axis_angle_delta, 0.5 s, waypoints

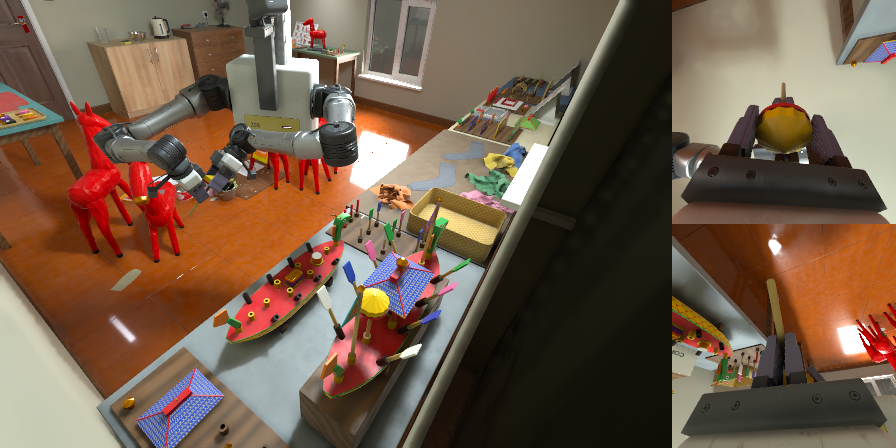R 448 -136 992, -26 22 -94, -64 -77 0, 7. L 415 -108 1021, 60 -49 -64, 74 64 20, 58. Base. Camera 1232 348 1552, -78 -6 -62, -11 99 4

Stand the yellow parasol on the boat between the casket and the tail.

right position: 0.1 -0.2 0.5; rotation: -0.56 0.28 0.78 0.1; gripper: 2.0
left position: 0.0 0.0 0.0; gripper: 4.8
base: 0.0 0.0 0.0
